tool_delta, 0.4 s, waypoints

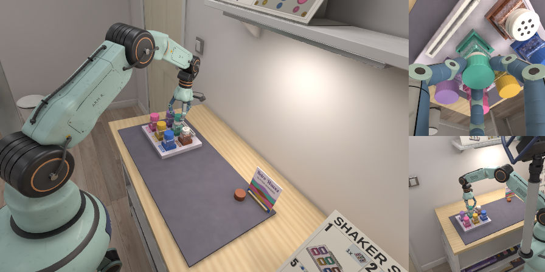R -60 558 887, -11 99 -11, -67 -16 -73, 36, tips 0 -23 146, 22 14 146, -25 15 146. Base. Camera 685, 6 60 80, 99 -10 0

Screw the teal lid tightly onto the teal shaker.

R500503505515501500485t500514494i480491491m522490490 B500500500
